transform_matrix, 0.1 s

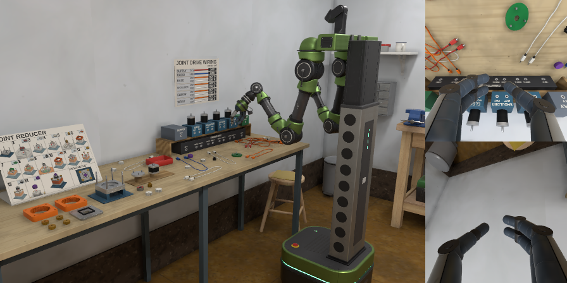R 491 -495 1092, 69 -41 -59, 34 91 -23, 23, tips 0 -20 145, 12 20 146, -12 20 146. L 529 278 1015, 45 -4 -89, 13 99 1, 25, tips 0 22 145, 12 -20 146, -12 -20 146. Base. Camera -911 2062 1443, 66 -72 -24, -74 -67 0
right matrix: -0.636 0.337 0.694 0.491 0.039 0.912 -0.408 -0.495 -0.771 -0.232 -0.593 1.092; gripper: 0.023; thumb: 0.000 -0.020 0.145; index: 0.012 0.020 0.146; middle: -0.012 0.020 0.146
left matrix: -0.885 0.126 0.448 0.529 0.119 0.992 -0.044 0.278 -0.450 0.014 -0.893 1.015; gripper: 0.025; thumb: 0.000 0.022 0.145; index: 0.012 -0.020 0.146; middle: -0.012 -0.020 0.146
base: 0.000 0.000 0.000

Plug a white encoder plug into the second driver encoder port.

right matrix: -0.636 0.337 0.694 0.492 0.039 0.912 -0.408 -0.495 -0.771 -0.233 -0.593 1.092; thumb: 0.000 -0.021 0.145
left matrix: -0.909 0.249 0.334 0.552 0.243 0.968 -0.059 0.310 -0.338 0.028 -0.941 0.986; gripper: 0.024; thumb: 0.000 0.022 0.146; index: 0.012 -0.021 0.146; middle: -0.012 -0.021 0.146
